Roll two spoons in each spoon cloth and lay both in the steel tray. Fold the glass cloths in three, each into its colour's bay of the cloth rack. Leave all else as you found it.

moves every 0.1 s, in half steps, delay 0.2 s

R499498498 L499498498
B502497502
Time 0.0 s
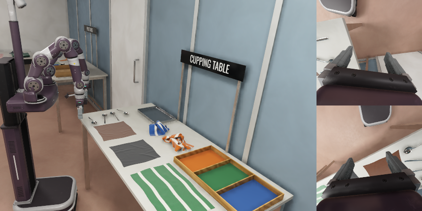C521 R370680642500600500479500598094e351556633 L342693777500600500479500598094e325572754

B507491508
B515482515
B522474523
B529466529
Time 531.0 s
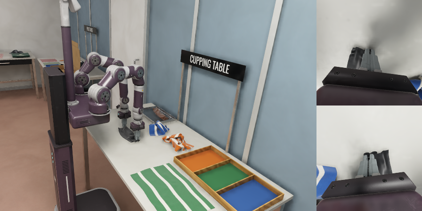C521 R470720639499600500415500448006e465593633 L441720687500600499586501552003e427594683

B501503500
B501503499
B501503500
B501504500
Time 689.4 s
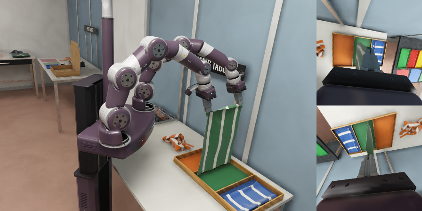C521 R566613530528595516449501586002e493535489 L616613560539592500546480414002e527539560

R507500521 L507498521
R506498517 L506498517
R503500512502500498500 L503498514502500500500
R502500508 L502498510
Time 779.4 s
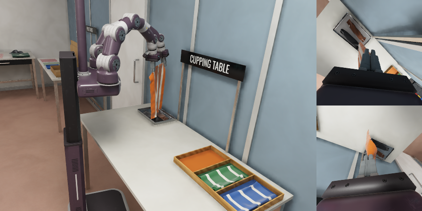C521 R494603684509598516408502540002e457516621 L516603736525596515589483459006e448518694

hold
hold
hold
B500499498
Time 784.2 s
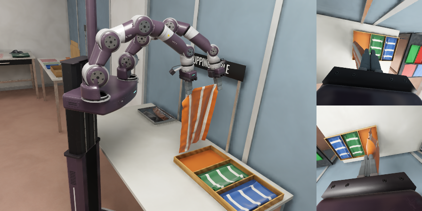C521 R544603562516598507450502587001e477517533 L593603590529596497547483414006e513518597

hold
hold
hold
hold
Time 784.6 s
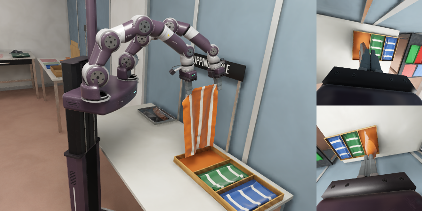C521 R544603562516598507450502587001e477517533 L593603590529596497547483414006e513518597

hold
hold
hold
hold
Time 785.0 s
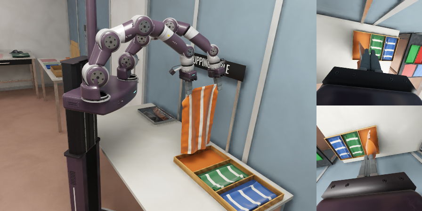C521 R544603562516598507450502587001e477517533 L593603590529596497547483414006e513518597

hold
hold
hold
hold
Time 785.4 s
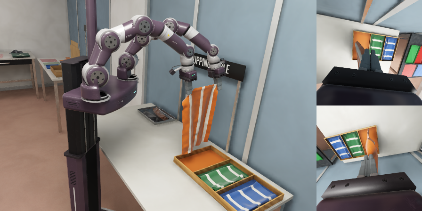C521 R544603562516598507450502587001e477517533 L593603590529596497547483414006e513518597

hold
hold
hold
hold
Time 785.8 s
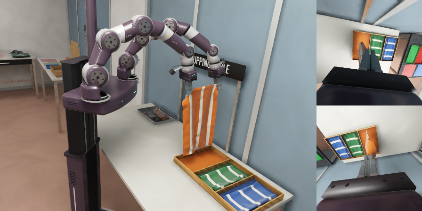C521 R544603562516598507450502587001e477517533 L593603590529596497547483414006e513518597

hold
hold
hold
hold
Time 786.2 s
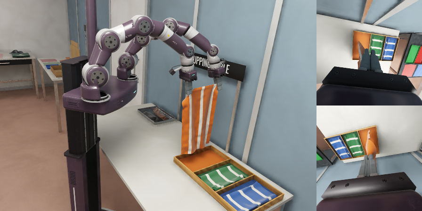C521 R544603562516598507450502587001e477517533 L593603590529596497547483414006e513518597

hold
hold
hold
hold
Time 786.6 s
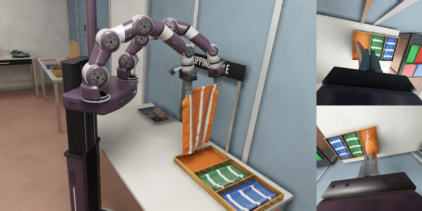C521 R544603562516598507450502587001e477517533 L593603590529596497547483414006e513518597

hold
hold
hold
hold
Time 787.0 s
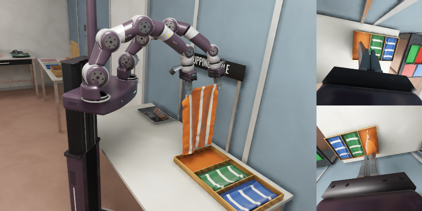C521 R544603562516598507450502587001e477517533 L593603590529596497547483414006e513518597

hold
hold
hold
hold
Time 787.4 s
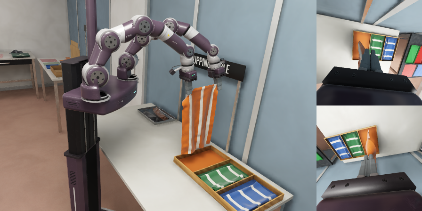C521 R544603562516598507450502587001e477517533 L593603590529596497547483414006e513518597

hold
hold
hold
hold
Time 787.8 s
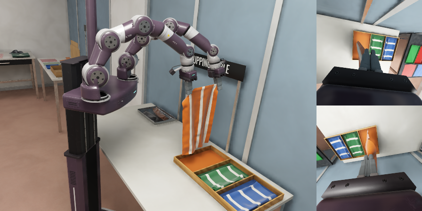C521 R544603562516598507450502587001e477517533 L593603590529596497547483414006e513518597

hold
hold
hold
hold
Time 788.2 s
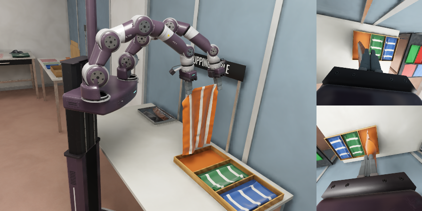C521 R544603562516598507450502587001e477517533 L593603590529596497547483414006e513518597

R499498496 L500496498
R501498496 L501496498500500498500
R503498493 L505498495
R506498492500500498500 L506498492500500498500
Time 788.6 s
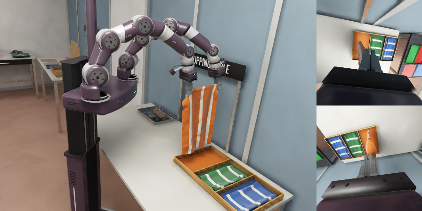C521 R545603562516598507450502587001e477517533 L593603590530595497547483414006e513519597

R510498491 L508498492501500496500
R512498489 L512496491501500496500
R516498488501500498500 L514498490499500496500
R518498488 L516500488499500494500
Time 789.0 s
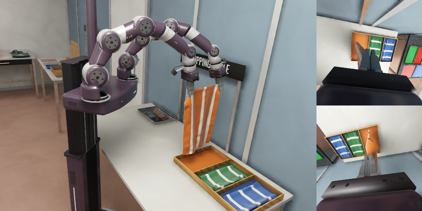C521 R547603560517598507450502587001e479518532 L596603589532595497547482414006e514520596

R518500488499500496500 L518500488498500492500
R520500487 L520496487499500494500
R519498485 L518496488499500494500
R517498486501502498500 L518498488499500494500
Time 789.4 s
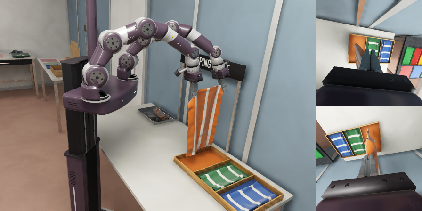C521 R553603557519598507450503587001e481520531 L601603586536593496546479414006e516522595

R517498486501502496500 L518498488499500494500
R517498486499500496500 L516498488499500494500
R518498488 L516498490499500494500
R517498486500500498500 L518498490499500494500
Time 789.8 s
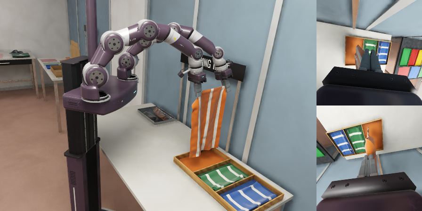C521 R557603555520598507451504587001e484521530 L605603584539592495545476414006e518525595

R517498486499500496500 L516496490499500494500
R516498488 L514498490499500494500
R512498489 L512498491
R510496491 L510496491499500496500
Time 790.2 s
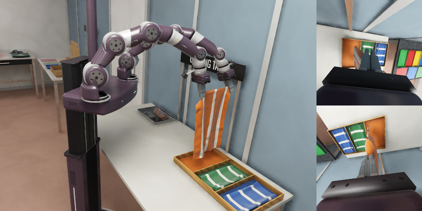C521 R562603552522597507450505587001e486523529 L610604582543590494544474414006e520527594

R506498492501502498500 L506496492
R503500495 L504496493
R501498496500500498500 L503496495500502498500
R501498496 L501498498
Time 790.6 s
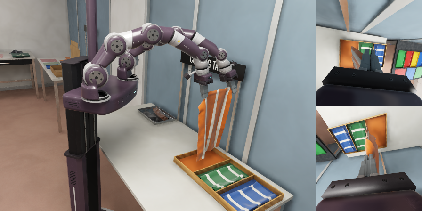C521 R564603551523597507451505587001e488525529 L612603581544590494544473415006e521529593

hold
hold
hold
hold
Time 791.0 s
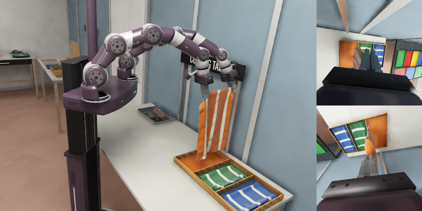C521 R565603551523597507451506587001e488525529 L613604581545589493543472414006e521529593

R495506497e502512500 L495506497e501512498
R495522497e502526500 L496522499e501528498
R498536499e502540500 L498536499e504542499
R498546499e504546501 L498544499e504548499
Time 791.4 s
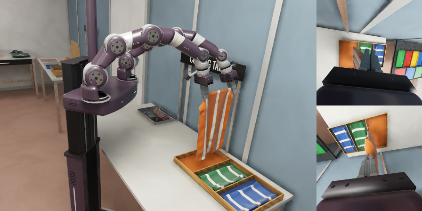C521 R564606551523597507451506587001e488527529 L613606580545589494543472414006e521532593

R496550499e504548499 L498548499e503548497
R496542499e502546500 L498542499e504546499
R496536499e502542500 L496536499e502544500
R495528497e500538500 L496526499e500540498
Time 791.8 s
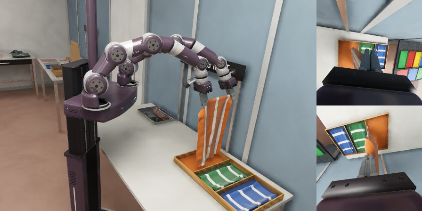C521 R565617551523597507451506587001e488537529 L613617580545589493543472414006e522542593

R495514497e500526498 L496512499e500528498
hold
hold
hold
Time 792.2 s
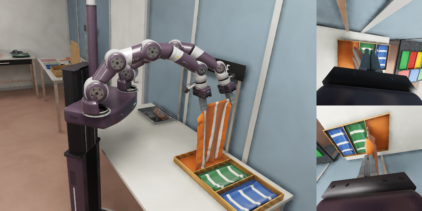C521 R565621551523597507451506587001e488542529 L613621580545589493543472414006e521547593

hold
L498498499
hold
hold
hold
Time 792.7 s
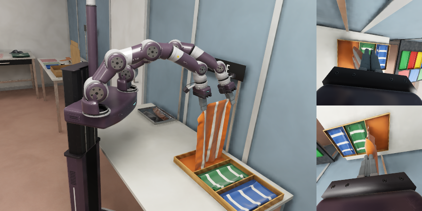C521 R565621551523597507451506587001e488542529 L613621580545589493543472414006e521547593

hold
hold
hold
hold
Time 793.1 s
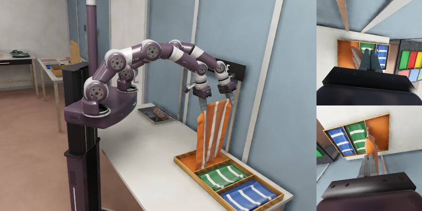C521 R565621551523597507451506587001e488542529 L613621580545589493543472414006e521547593

hold
hold
hold
hold
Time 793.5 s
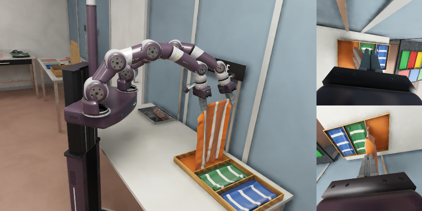C521 R565621551523597507451506587001e488542529 L613621580545589493543472414006e521547593

hold
hold
hold
hold
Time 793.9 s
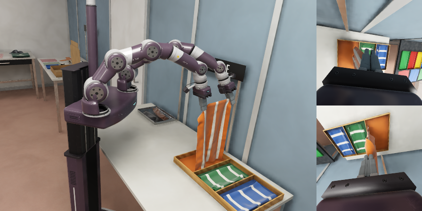C521 R565621551523597507451506587001e488542529 L613621580545589493543472414006e521547593

hold
hold
hold
hold
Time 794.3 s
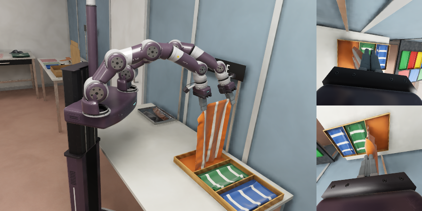C521 R565621551523597507451506587001e488542529 L613621580545589493543472414006e521547593

R498500499 L501498494
R500502498 L506500490
R500504498 L505500488
L505500486
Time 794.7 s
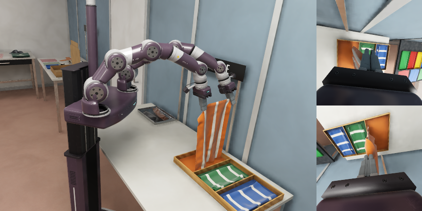C521 R565621551523597507451506587001e488543529 L614621580544589494543472414006e522548593

R495502497 L503500487
L503500487500500498500
R495500497 L503500487
R497502497 L502500489
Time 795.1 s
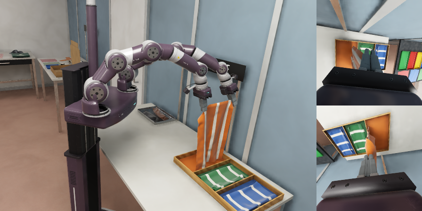C521 R565622551523597507451506587001e488543529 L615622577545589493543472414006e523550591

L504500489
R497502497 L504502489
R497502497 L500502492
R495502497 L497500495
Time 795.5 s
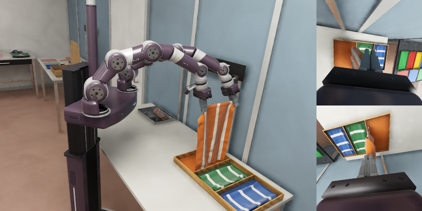C521 R565623551523597507451506587001e489543529 L617623575545589493543472414006e525552590

R495502497 L495500497498500500500
R496502499 L497502497
R496504499 L498504499
R496506499 L498506499
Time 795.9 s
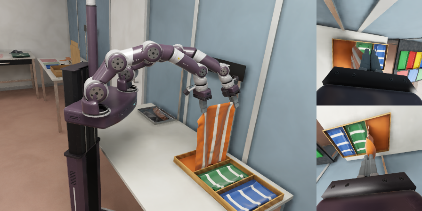C521 R565624550523597507451506587001e489544529 L617624574545589493543471415006e525553590

R496508499 L498508499
R496508499 L496508499
R496506499 L496508501
R494506501 L495506503
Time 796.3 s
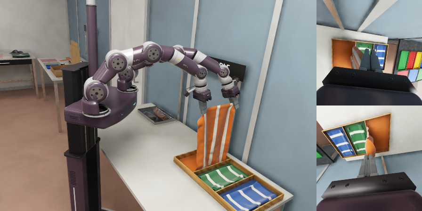C521 R565626551523597507451506587001e489545529 L617626574545589493543471415006e525554590

R491504506 L492504508502500500500
R490502509 L489500513
R488500511 L487498515
R488500511500500502500 L487498515502500500500
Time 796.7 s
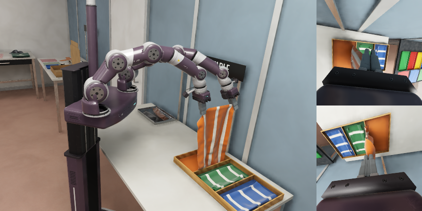C521 R564627552523597507451506587001e489545530 L616627576545589493543471414006e525553591

R490500511 L487498515
R490500511 L487498515
R488500511500500502500 L487500515
R486500511 L485498516502500500500
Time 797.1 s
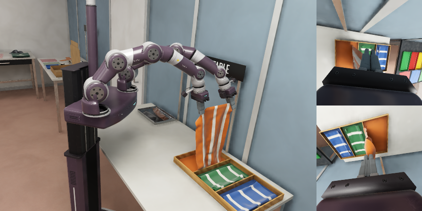C521 R563628555522597507451505587001e489545531 L614627580546589494543472414006e523550592

R488500511 L487498515
R490500509 L487500513
R492500508502500500500 L487502513502498501500
R492500508 L489500513
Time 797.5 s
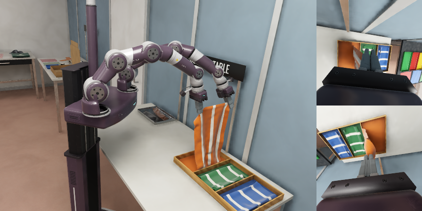C521 R561628558521597507451505587001e488545532 L611628583546589494543472414006e522548594

R490500509 L489500513502500500500
R490500511 L487500515
R492500510 L487500515
R492502508 L489500515502500500500
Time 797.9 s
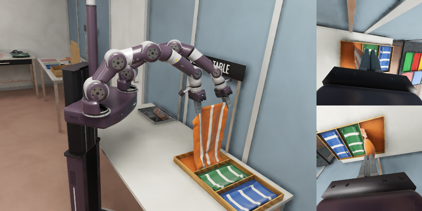C521 R559629560521597508450504587001e487545533 L609629586546589496543473414006e520547595

R492502508502500501500 L491502512
R492502508 L491502512502500501500
R492506508 L491504512
R490510509 L489506513
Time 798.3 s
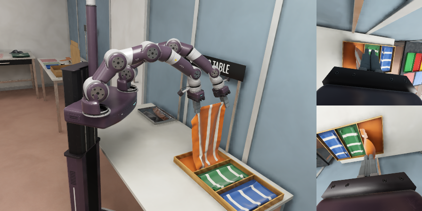C521 R558630562521597509450503587001e487545534 L608629590545589497543474414006e520546597

R490510509 L489508513502500500500
R491508506500500502500 L489508513
R491508506 L489508513502498500500
R494510508 L490510511
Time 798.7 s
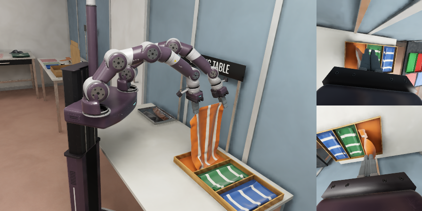C521 R557632564520598509450502587001e487546536 L606632593546589497543475413006e519545598

R492514508 L490514509
R492518508 L492518508
R491520506500500502500 L494518508502500500500
R491520506 L492518508
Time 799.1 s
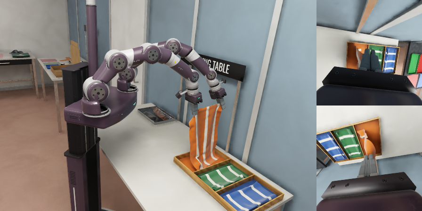C521 R556636567520598509450502587001e488548537 L604635595546589498544476414006e519546599

R493516506 L493514506
R495510503 L493510504
R494502501 L495504503
hold
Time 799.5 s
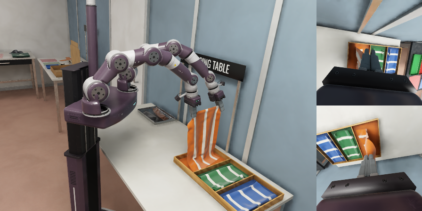C521 R555640568519598509450502587001e488550538 L604639597546589499544476413006e520548600

hold
hold
hold
hold
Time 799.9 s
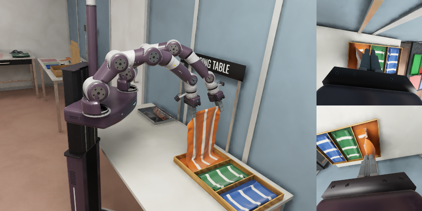C521 R555640568519598509450502587001e488550538 L604639597546589499544476413006e520548600

hold
hold
hold
hold
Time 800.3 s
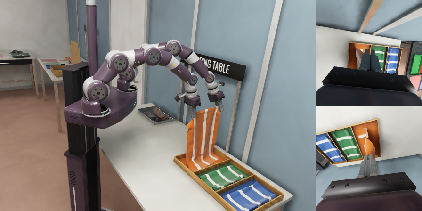C521 R555640568519598509450502587001e488550538 L604639597546589499544476413006e520548600

hold
hold
R497496497 L499494496
R499490494 L499488496
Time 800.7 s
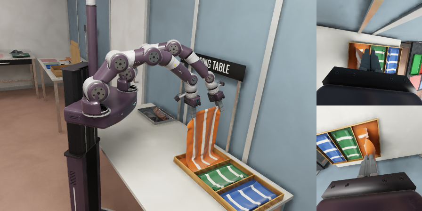C521 R555640568519598509450502587001e488550538 L604639597546589499544476413006e520548600

R500478490 L500478492
R503468487500502498500 L503470487
R505464485 L505466485498500500500
R505466485500500498500 L505464485
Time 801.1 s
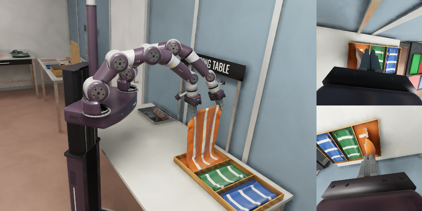C521 R556636567520598509451502587001e488548537 L604636596546589499544476413006e519546599

R503464487 L505464485
R503464487500500498500 L505468485
R505472485 L508474482498502499500
R504478483500500498500 L509480477
